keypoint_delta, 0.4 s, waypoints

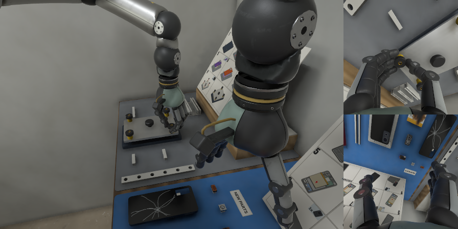R 99 271 226, 0 100 0, -57 0 82, 126, tips 0 -75 145, 23 74 147, 0 74 147, -23 74 147. L -21 398 578, 0 100 0, -88 0 48, 21, tips 0 18 145, 23 -13 145, 0 -20 147, -23 -14 145. Base. Camera 464, -3 53 85, 100 5 0

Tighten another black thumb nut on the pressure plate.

R500500499500500500500500500t500500500i500500500m500500500r500500500 L500499498533500505467500492t500491497i500500500m500507498r500500500 B500500500
